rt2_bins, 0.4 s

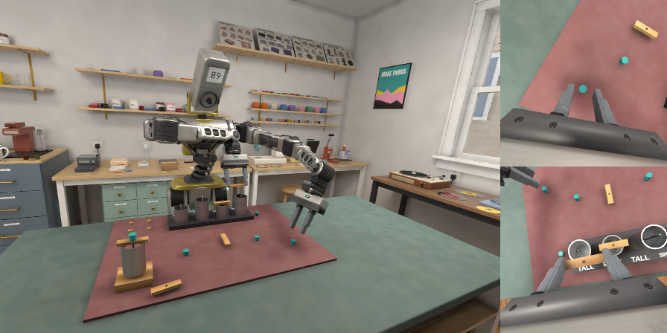R 347 89 988, 50 1 -87, 3 -100 1, 67. L 620 211 909, 13 -48 -87, -96 -27 0, 34. Base. Camera 1206 -222 1269, -90 38 -22, 38 92 6

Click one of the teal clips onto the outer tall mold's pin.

0 127 135 124 127 128 124 114 128 128 128 128 128 128 175 128 128 128
